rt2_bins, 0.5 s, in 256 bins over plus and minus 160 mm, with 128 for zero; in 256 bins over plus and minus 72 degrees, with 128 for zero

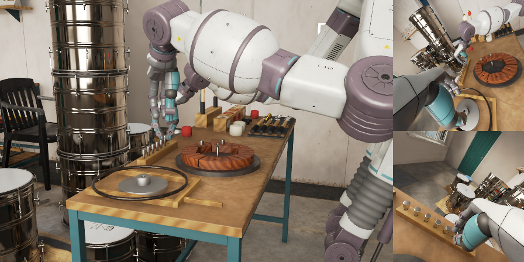R 685 55 69, 0 0 -100, 100 2 0, 3, tips 22 45 153, 33 66 155, 8 71 155. L 520 401 215, 0 0 -100, -64 76 0, 50, tips 21 -23 153, 29 -93 154, 6 -93 154. Camera 103 1283 390, 34 -91 -22, -94 -35 1

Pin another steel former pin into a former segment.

0 122 127 157 128 128 128 255 128 128 128 128 128 128 128 128 128 128 128 128 128 128 128 148 128 128 128 128 128 128 128 128 128
